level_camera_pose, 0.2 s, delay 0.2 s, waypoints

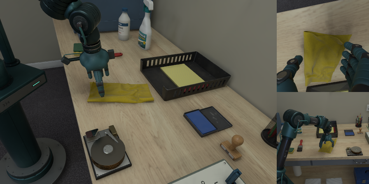R -112 422 574, 11 99 10, -26 -6 96, 95, tips 0 -59 145, 35 55 147, 12 54 147, -12 54 147, -35 53 147. Camera 483, 5 62 78, 100 -9 0
R472605393511599510474494596095t500500500i500500500m500500500r500500500l500500500

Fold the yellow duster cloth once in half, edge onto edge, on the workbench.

R478609394517597518459491591092t500502499i500497500m500499500r500498500l500498500
